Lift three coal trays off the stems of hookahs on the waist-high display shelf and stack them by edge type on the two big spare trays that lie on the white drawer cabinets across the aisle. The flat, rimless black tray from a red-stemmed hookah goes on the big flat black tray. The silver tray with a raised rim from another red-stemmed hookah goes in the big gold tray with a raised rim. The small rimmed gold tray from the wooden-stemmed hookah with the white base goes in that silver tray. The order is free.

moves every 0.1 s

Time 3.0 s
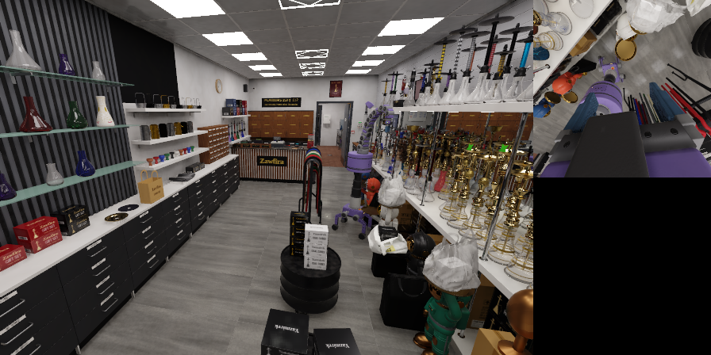C516 R878565993501600500436501423094e864506999

R500499502
hold
R499499500499501500500
R498499496498504500500
R497500492496506501500
R497501488495508501500
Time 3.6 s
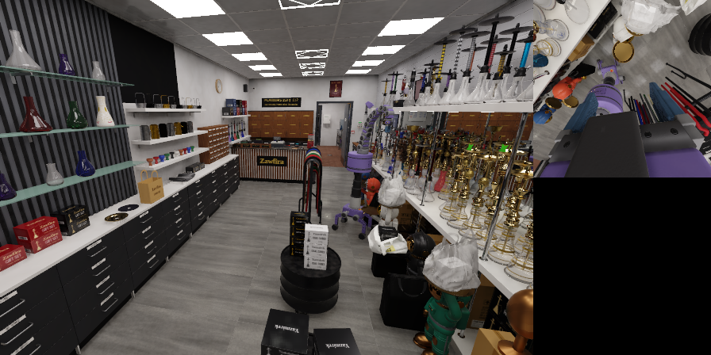C516 R878566991501600497432498427094e864506999

R497502485493510501500
R495502482492512501500
R494502480490514501500
R494502475488515501500e502503498
R493501473487517501500
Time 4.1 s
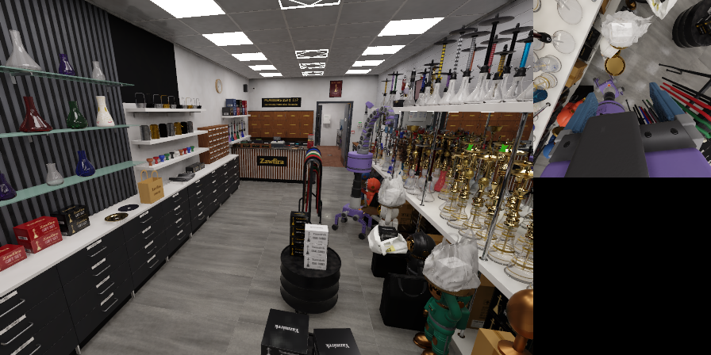C516 R875568978496598479415486449094e866508999

R493500470486518500500
R492499468484518499500e504504498
R492497466482519498500
R493494465481519497500e504504498
R494493465480518496500
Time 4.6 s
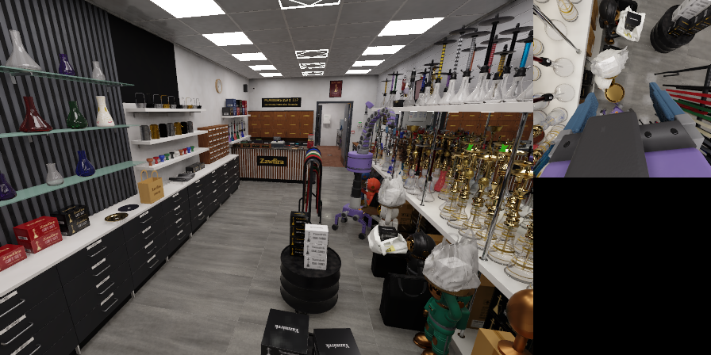C516 R872567959488588454403480488094e868510999

R496492464478517494500e504506499
R497490465477516492500
R501486465476514490500e504507499
R505485467477512488500
R510486468477509486500e505508497
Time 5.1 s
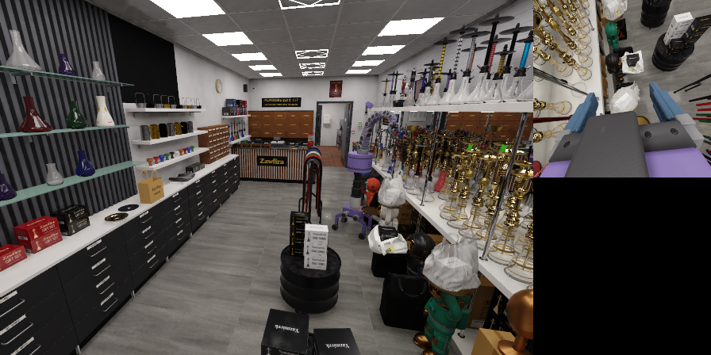C516 R873561938486566426402501520094e871514999

R515487469477507485500
R522488470478503484500e507510493
R528492470480500483500
R535498471483496482500e509516485
R540503473485494482500
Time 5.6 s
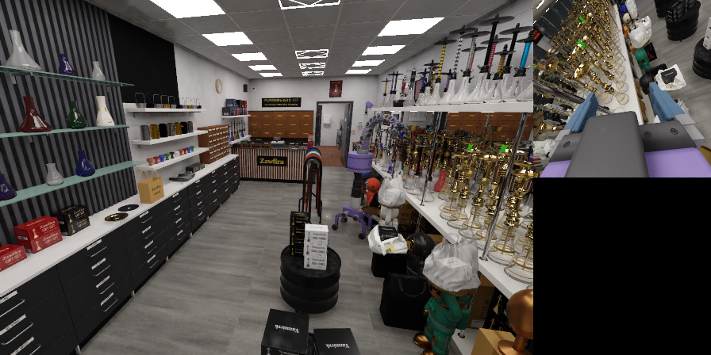C516 R886558922499542409408535517094e876520999

R543506478487492481500
R545509483490489480500
R546511488492487480500
R548515493495486480500e506521481
R549520498498485480500
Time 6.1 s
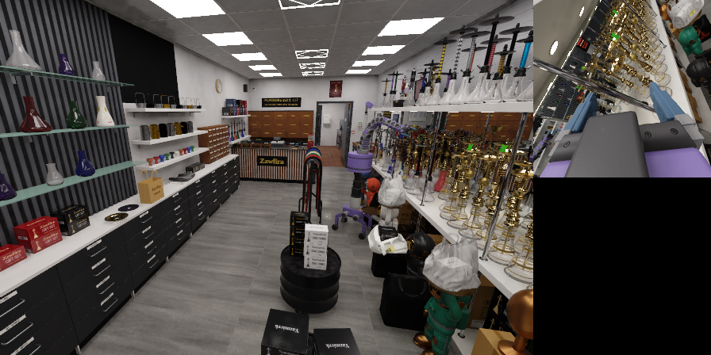C516 R910564912526523406425566495094e881530999

R554525504501483479500e509524481
R550525508503483480500e508523482
R544522512504484482500
R540523516505484483500e504521484
R537523518507484484500e506522486
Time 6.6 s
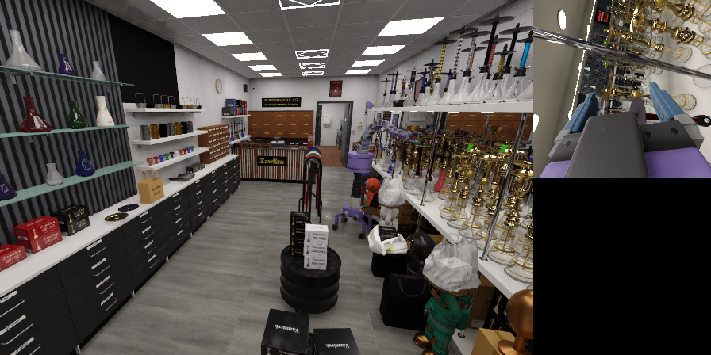C516 R939579917561512421460590483094e885542999

R534522520508485485500
R530520521509486487500e503518488
R526519521509487489500
R522518521509488490500e503517490
R519516520508490491500
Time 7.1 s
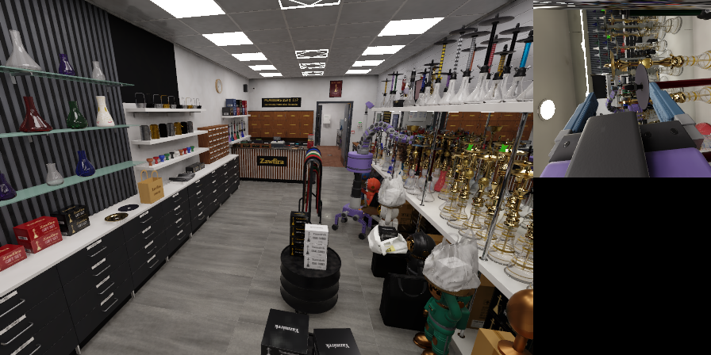C516 R954589928579509439484598493094e887550999

R515513518507491492500
R512509516506492494500e503510493
R509507513505494495500
R506504510503496497500
R504501507502497498500
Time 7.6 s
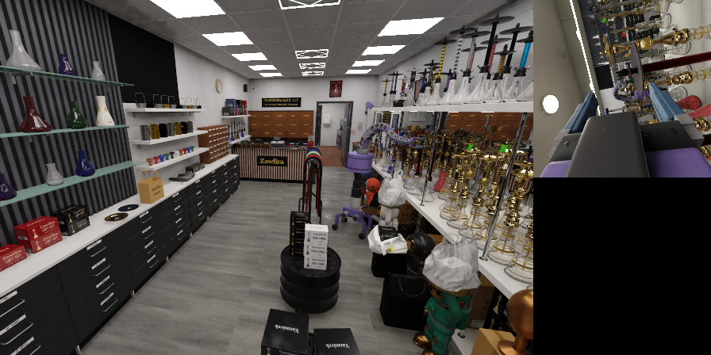C516 R959594934586506449493600501094e887555999

hold
hold
hold
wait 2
R500497504
hold
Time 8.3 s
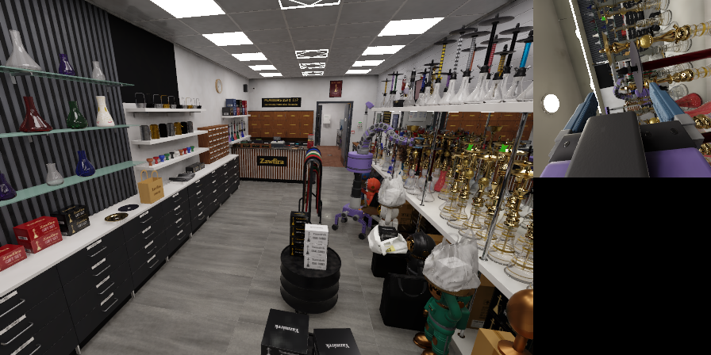C516 R959594934586506449494600502094e887555999

hold
hold
R504508500500500500460
R508519498500500500460
R512526494500500500460
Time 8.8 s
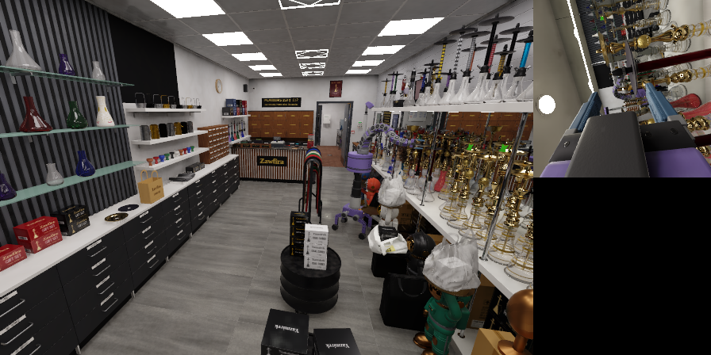C516 R962600933586506450494600502077e889558999

R514526491500500500460
R516517490499500500460
R518506489499500500466
R519501490
R518501491
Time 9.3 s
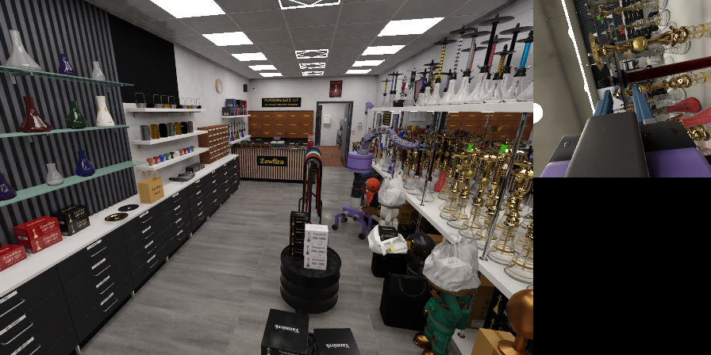C516 R972607926586506450493600501032e893568999

R516500494
R512499497
R506498500
hold
R500497502
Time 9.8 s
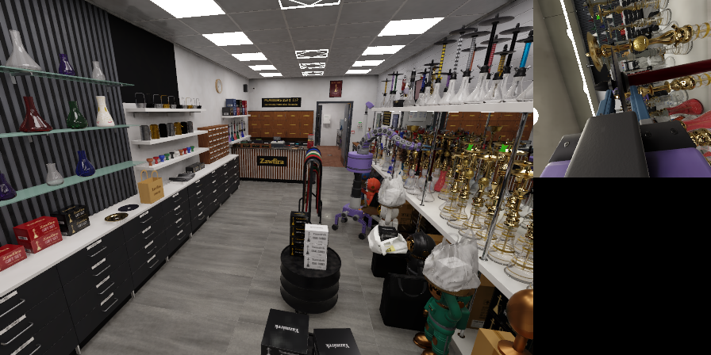C516 R976607925586506450494600501030e896571999

R500498502500500500470
hold
hold
hold
hold
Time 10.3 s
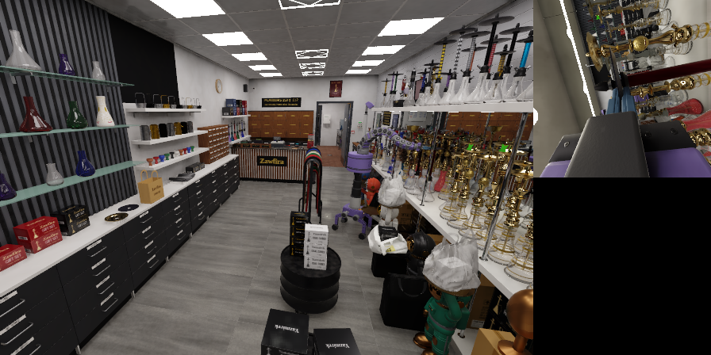C516 R977607925586506450493600501006e896571999

hold
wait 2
R500490502
R500482502
R500477503
R500475502
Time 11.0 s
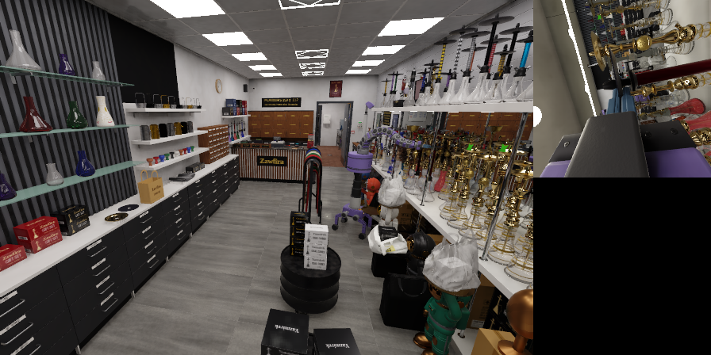C516 R976602925586506450493600501006e896567999

R501473502
R501471502
R500471502
R499473502
R498483502
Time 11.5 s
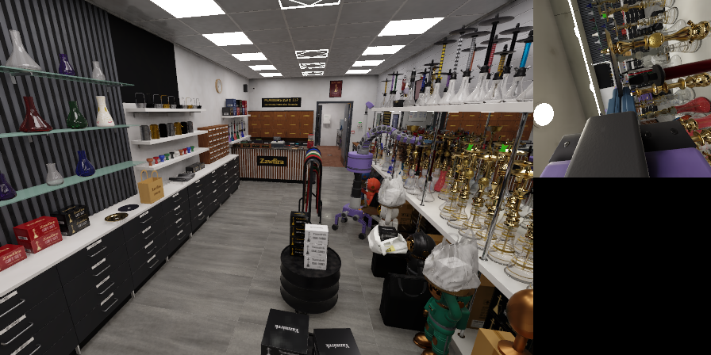C516 R977587924586507450493600502006e894559999

R499492502
hold
hold
R487497507500502499500
R472497512500504499500e495487516
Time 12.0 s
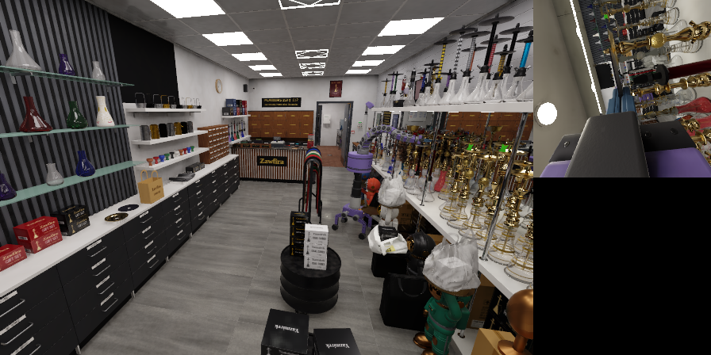C516 R974586925586506449494600501006e893557999

R461496519500506500500
R457494524500508501500e493478532
R460491531500509501500
R466487536500508501500
R471484541500508500500e503477549
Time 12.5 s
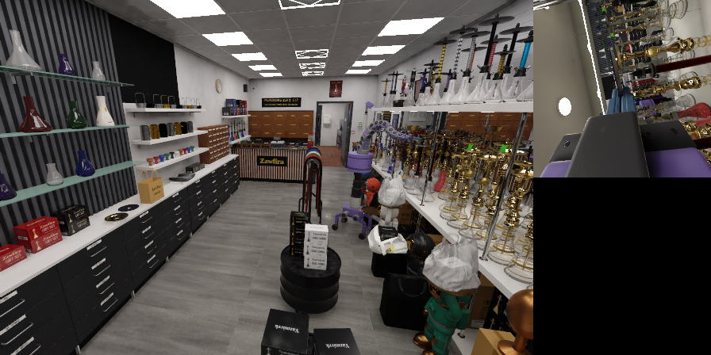C516 R952582938577505437494600502006e889544999

R473484543500510500500
R473480542500511500500
R473475539499512499500e503482556
R473471537499513499500
R475471536499514499500e504487560
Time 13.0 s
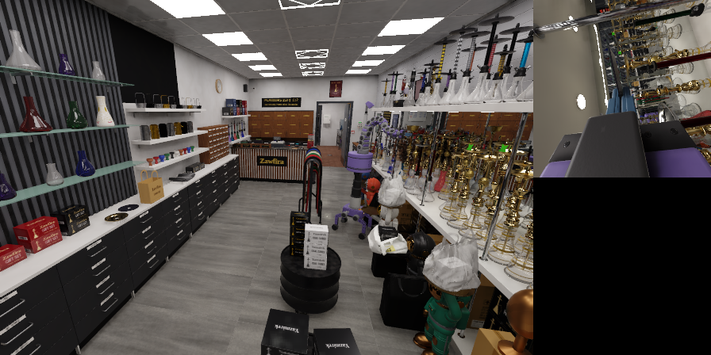C516 R936571960562504422496600502006e890533999

R479473531499512499500
R483479523499510499500
R491487512499506499500
hold
R498500499
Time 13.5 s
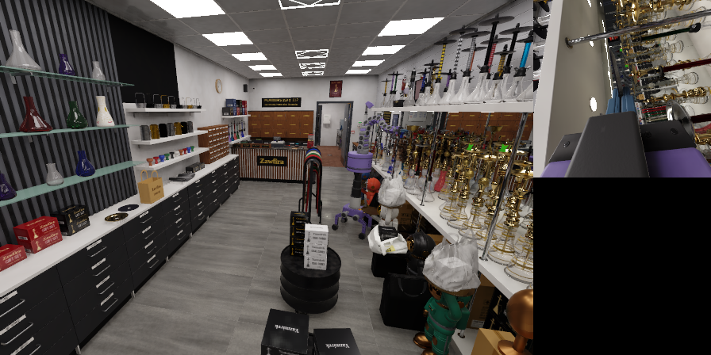C516 R930562970550502414498600501006e891530999

hold
hold
hold
R498499500
R497499499
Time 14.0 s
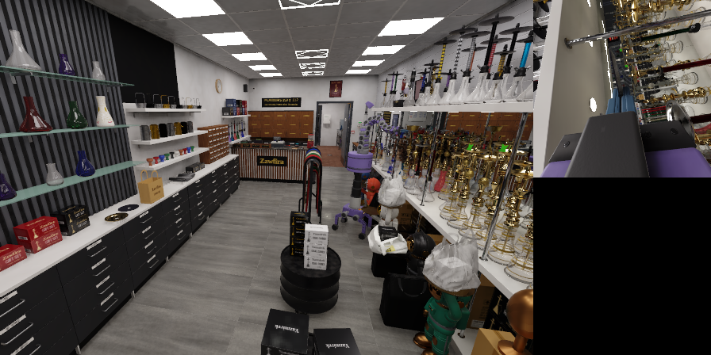C516 R929562969550502414498600501006e890530999

hold
hold
hold
B499500499
B497501494
B493502487
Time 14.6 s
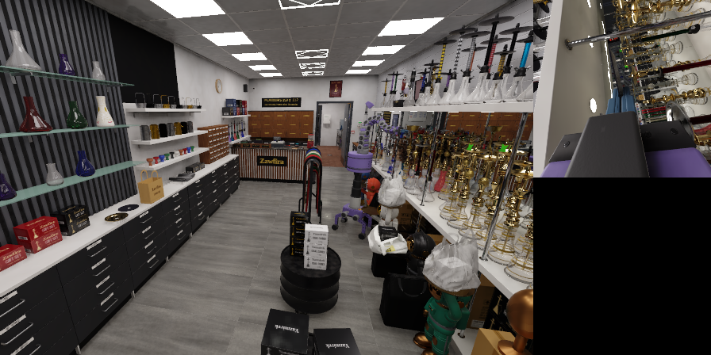C516 R928563969550502413498600501006e890530999

B489502479
B485503472
B480504464
B476506457
B473507451
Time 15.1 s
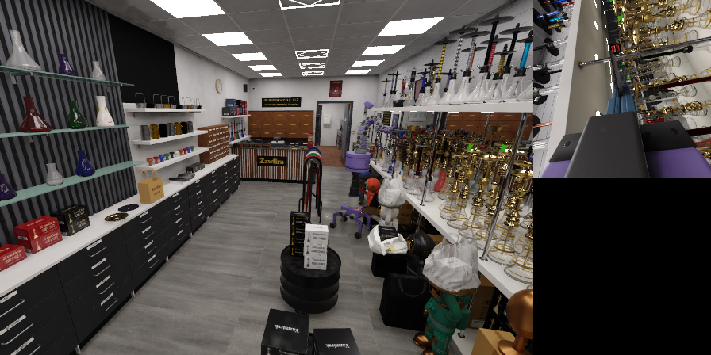C516 R906563968539502408498600501006e881530999

B470507445
B467508439
B465509435
B462510430
B459511426
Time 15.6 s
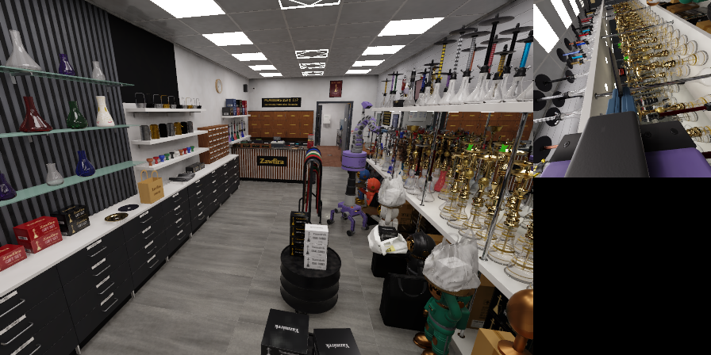C516 R867563972519502402498600502006e864530999

B458511423
B457512420
B457512419
B456512418
B455512417
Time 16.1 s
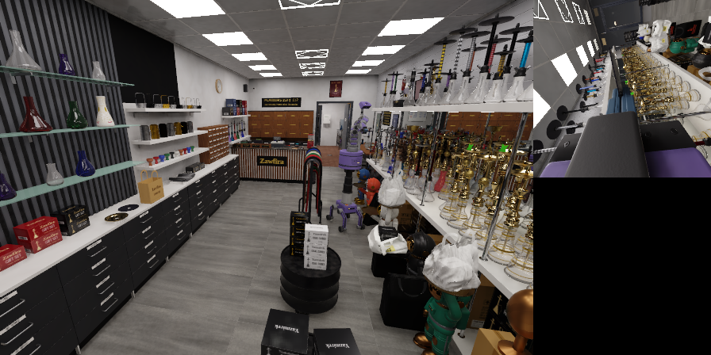C516 R811563996486502401499600502006e847530999

B455512418
B457512420
B458511422
B459511426
B461510429
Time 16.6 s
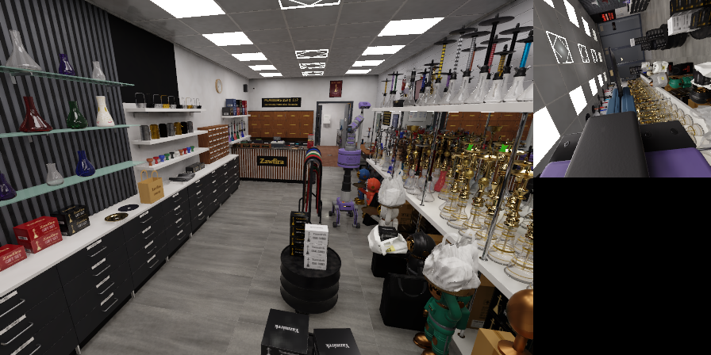C516 R769562999457502410499600502006e836530999

B463510431
B466509437
B468508442
B472507449
B475506454
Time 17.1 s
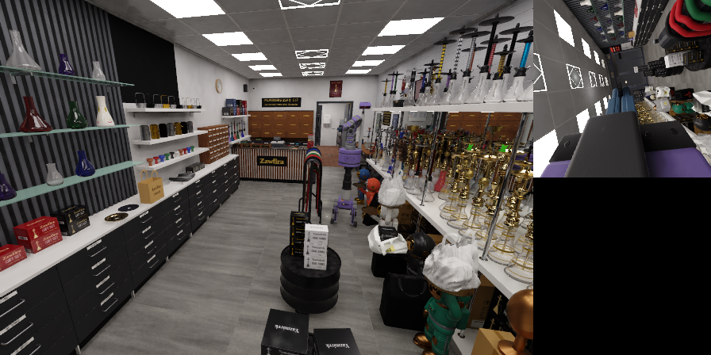C516 R745562999437502423500600503006e831530999

B479505461
B483504468
B486503475
B491502483
B495501491
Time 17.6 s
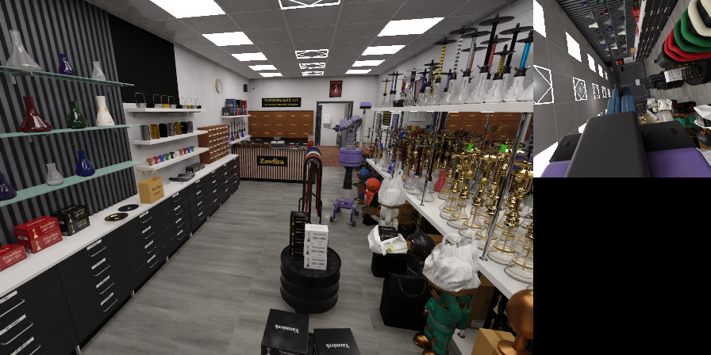C516 R737562999428502430500600502006e831530999

B497498497
B494492499
B488483498
B480473496
B474465494
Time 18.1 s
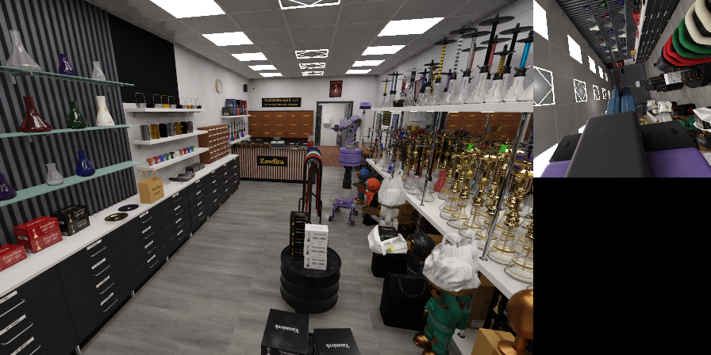C516 R734562999427502431500600503006e826530999

B469458493
B465453493
B462450492
B461449492
B462451492
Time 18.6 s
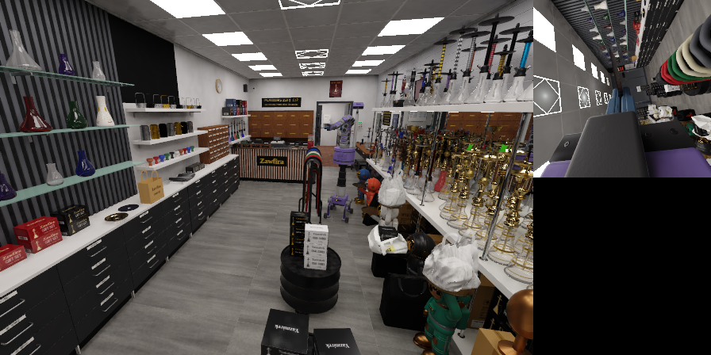C516 R716563999425502433500600502006e810530999

B463454492
B466457493
B471462494
B477470495
B483477496
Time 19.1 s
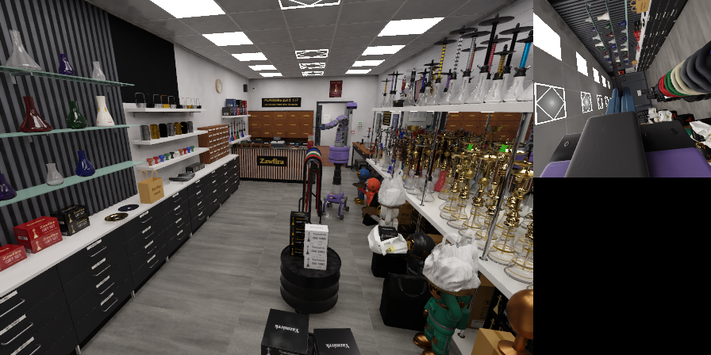C516 R700563999424502435501600502006e800530999

B491487498
B497495499
B501496500
B504491499
B507485499
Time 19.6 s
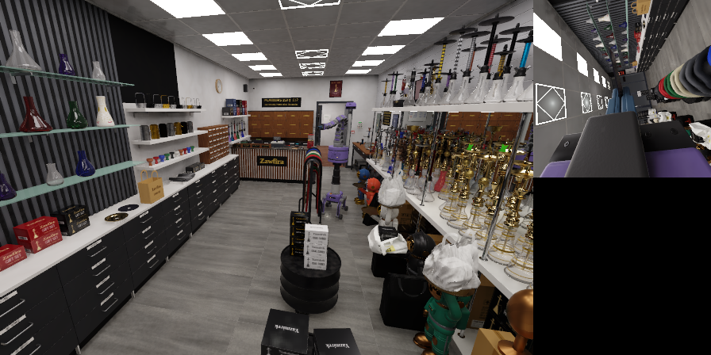C516 R700562999423502436500600503006e798531999

B509478498
B510472498
B512468497
B514464497
B516460497
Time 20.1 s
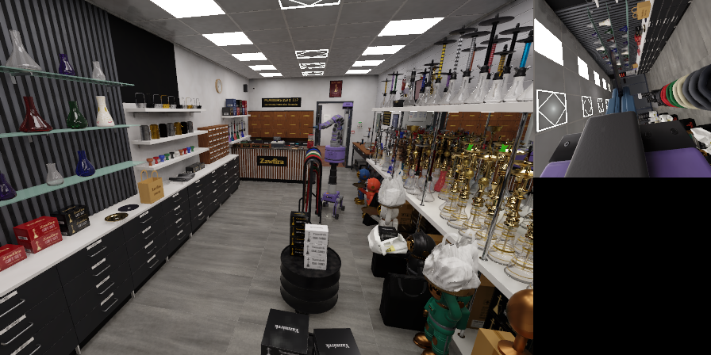C516 R680562999423502437500600502006e777530999

B518456496
B519451495
B520447495
B522444496
B523440495
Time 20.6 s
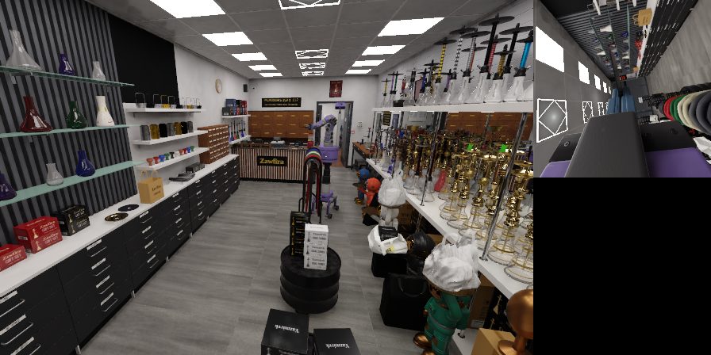C516 R650562999422502438500600502006e748530999

B524438494
B525436494
B525434495
B526432495
B526432494
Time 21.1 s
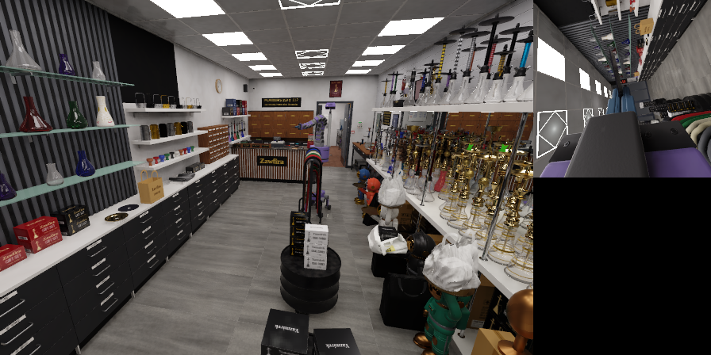C516 R610562999420502440500600503006e710530999

B526433494
B526432494
B525434494
B525435494
B525436494
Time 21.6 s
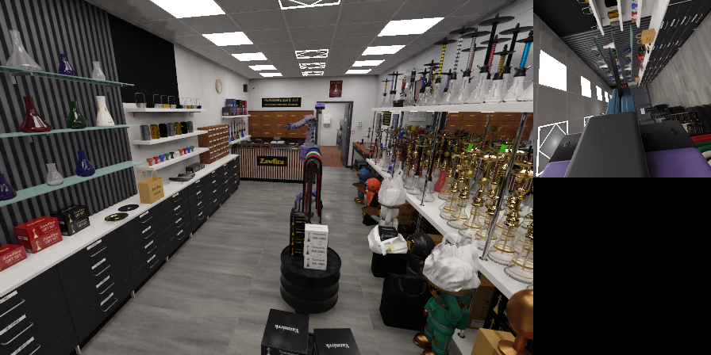C516 R573562999419502441501600502006e671530999

B524437495
B523440495
B522444495
B521447495
B519451496
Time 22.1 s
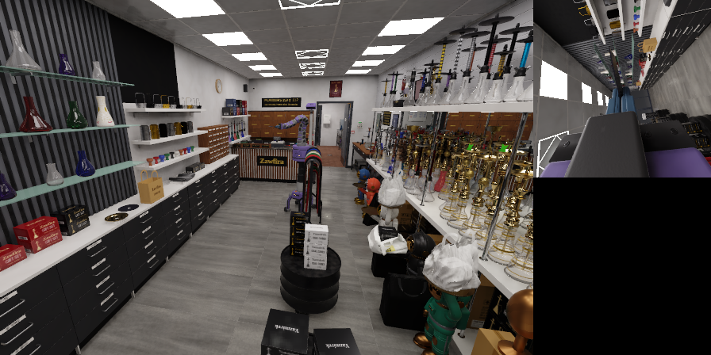C516 R533563999418502443501600502006e637530999

B517455496
B515460497
B514464497
B512469497
B510474498
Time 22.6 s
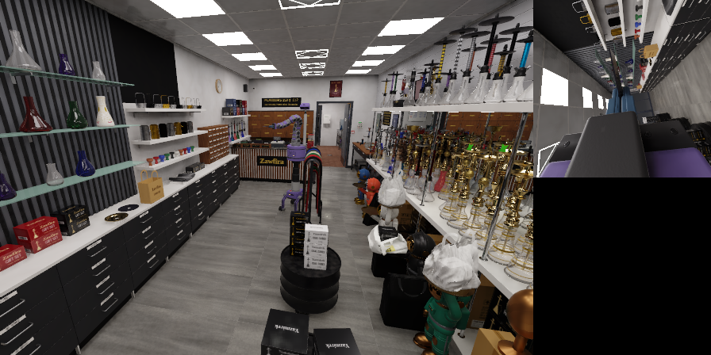C516 R511563999417502444501600502006e614530999

B508478498
B506484498
B504490499
B502496500
hold
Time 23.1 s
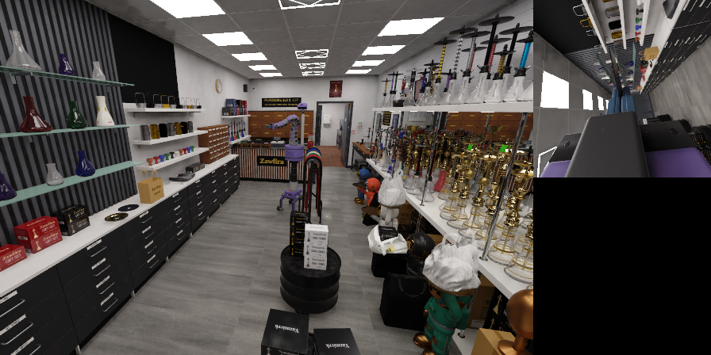C516 R500563999417502444501600502006e606530999

hold
hold
hold
hold
hold
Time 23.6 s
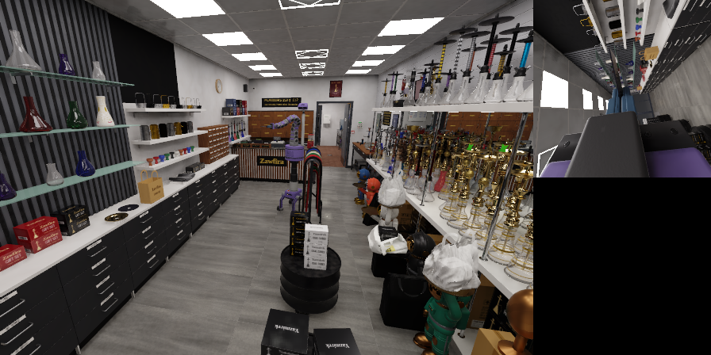C516 R502562999417502444501600502006e606530999

hold
hold
hold
B503500500
B507500500
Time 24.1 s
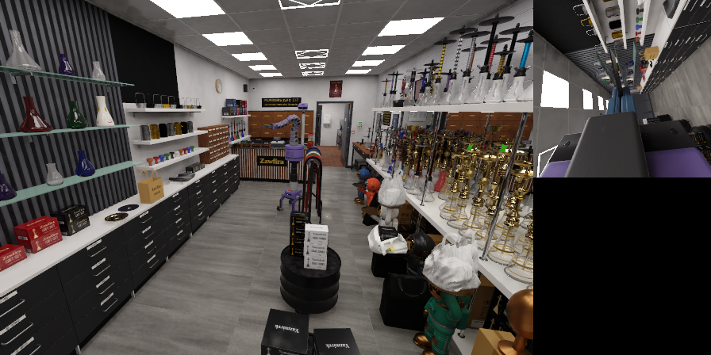C516 R502562999417502444501600502006e605530999

B511501500
B515501500
B519501499
B523502499
B527502499
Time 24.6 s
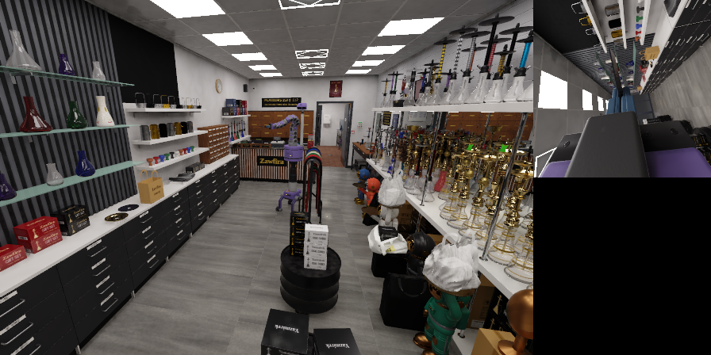C516 R496562999417502445501600502006e600530999

B531501499
B534502500
B537502500
B541502499
B545502499
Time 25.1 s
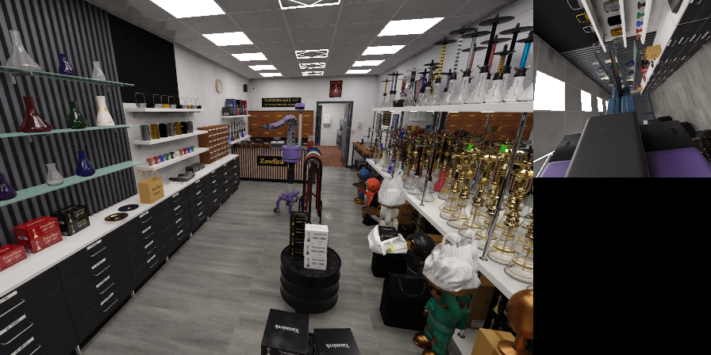C516 R484562999417502445501600502006e589530999

B548503499
B551503499
B554503498
B556503498
B559503499
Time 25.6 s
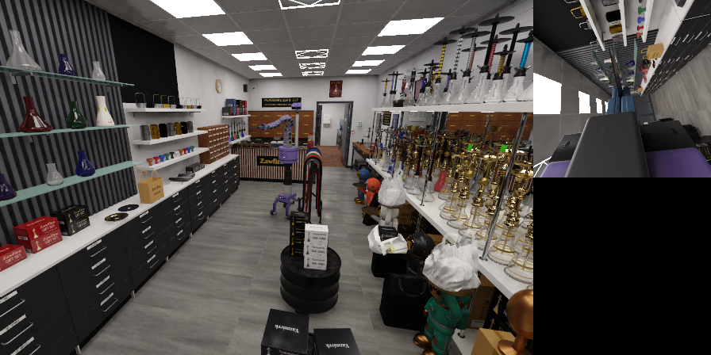C516 R466562999416502445501600502006e572530999

B562503499
B564503499
B565504499
B568504498
B570504498
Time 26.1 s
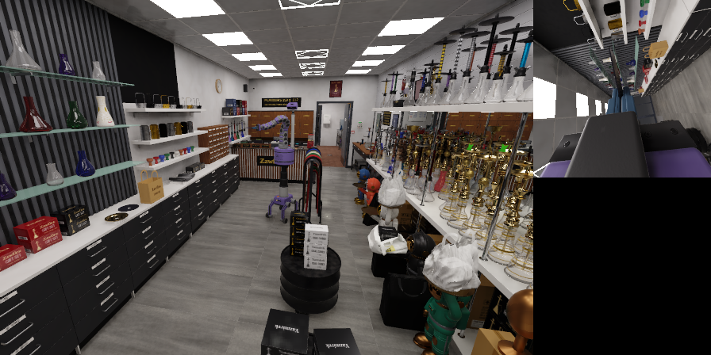C516 R448562999416502446501600502006e552530999

B570504498
B571504499
B573503499
B575503498
B575504498
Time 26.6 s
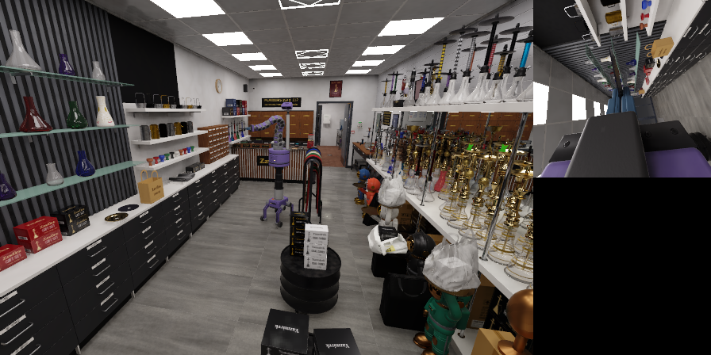C516 R421563999416502446501600503006e528530999

B574504498
B574504498
B574504499
B574504499
B574504498
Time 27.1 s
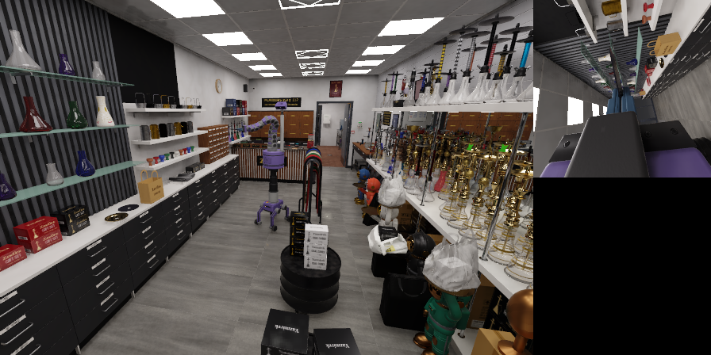C516 R397562999415502447501600502006e504530999

B574504498
B572504498
B571504499
B569504499
B569503498
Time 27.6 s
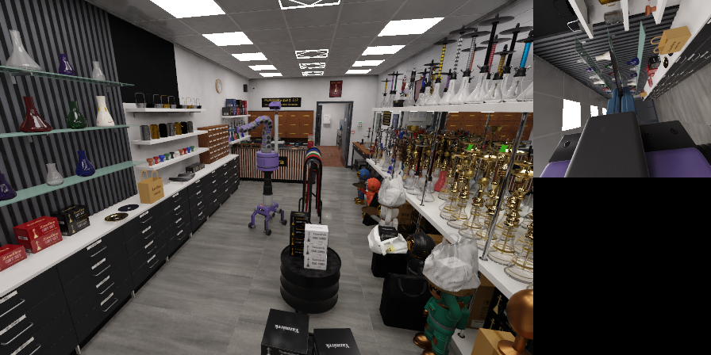C516 R373562999415502447501600502006e481530999

B566503498
B564504499
B562504499
B559503499
B557503499
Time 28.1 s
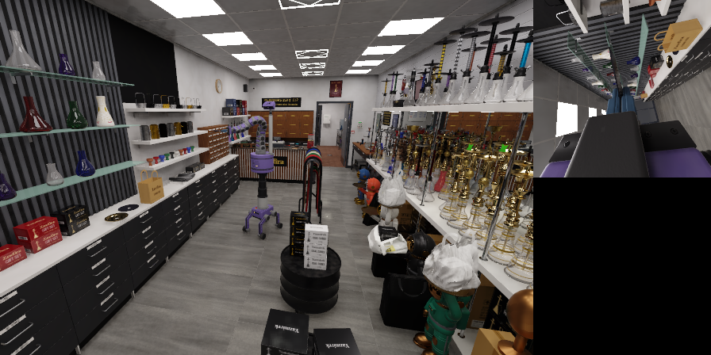C516 R352562999415502448501600502006e460530999

B555503498
B551503498
B549502499
B545502499
B542502499
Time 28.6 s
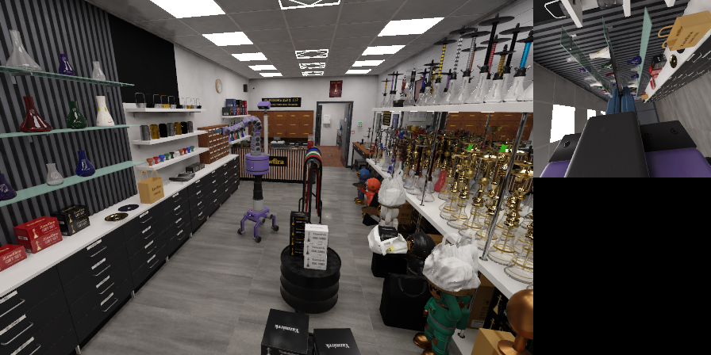C516 R336563996414502448501600503006e443530999

B538502499
B534502500
B531502500
B527502499
B523501499
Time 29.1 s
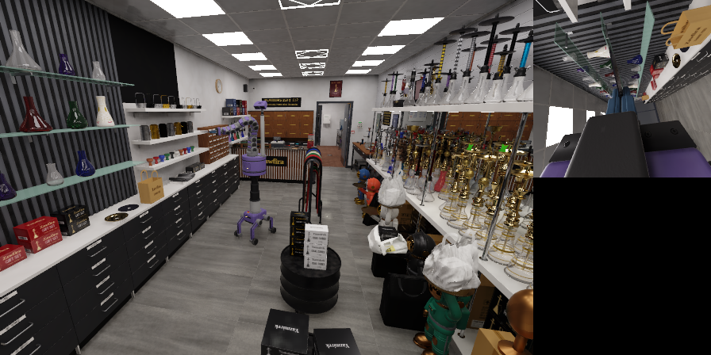C516 R325563982414502448501600502006e432530999

B520501500
B516501500
B512501499
B508500500
hold
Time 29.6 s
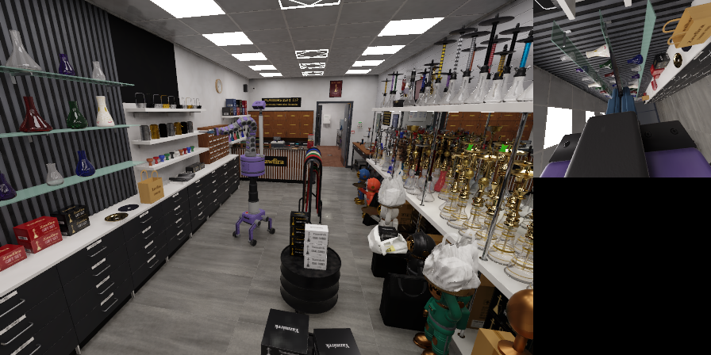C516 R321563977414502448501600502006e427530999

B501501499
B503503498
B507506497
B511508496
B514511494
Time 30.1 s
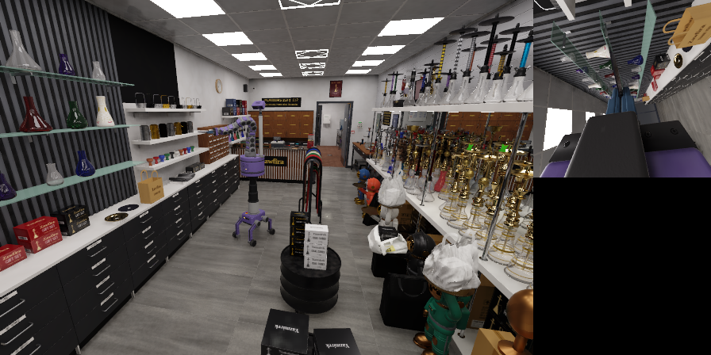C516 R319563974414502449501600502006e426530999

B517513492
B521516491
B525518490
B528520489
B531522487
